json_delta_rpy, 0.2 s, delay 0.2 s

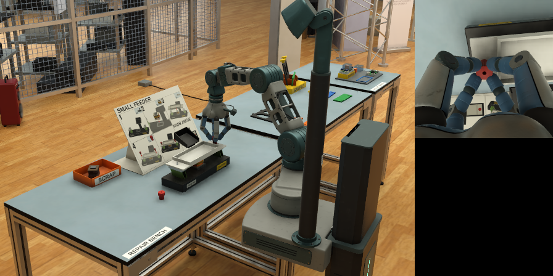R 539 -313 133, 1 0 -100, 82 57 1, 18, tips 0 -18 156, 19 0 157, 0 19 157, -18 0 157. Base. Camera -513 1510 995, 47 -79 -38, -86 -51 0

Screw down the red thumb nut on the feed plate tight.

{"arm": {"position": {"x": 0.0, "y": -0.7, "z": 0.0}, "rotation": {"roll": -0.3, "pitch": -0.1, "yaw": -24.7}, "grip": 0.02}}
